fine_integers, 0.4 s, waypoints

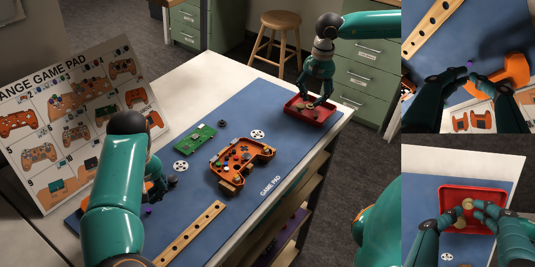R 465 -410 50, 0 0 -100, -99 -10 0, 18, tips 0 -18 146, 12 18 147, -12 17 147. L 574 190 74, 11 -16 -98, 66 75 -5, 2, tips 0 10 145, 12 -9 147, -12 -9 147. Base. Camera 147 525 720, 47 -58 -66, -78 -63 0
46524,-40955,5028,-23306,21040,18,1807,0,-1782,14596,1151,1754,14719,-1152,1715,14662,57435,19020,7406,10412,27959,-1634,239,0,1006,14497,1151,-950,14661,-1152,-937,14663,0,0,0

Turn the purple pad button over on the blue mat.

48708,-39421,9669,-23310,21051,20,1966,0,-1871,14593,1152,1787,14713,-1152,1748,14654,57439,19011,6508,10391,27894,-1724,286,0,1035,14509,1151,-948,14651,-1151,-1005,14636,-3,-11,-3
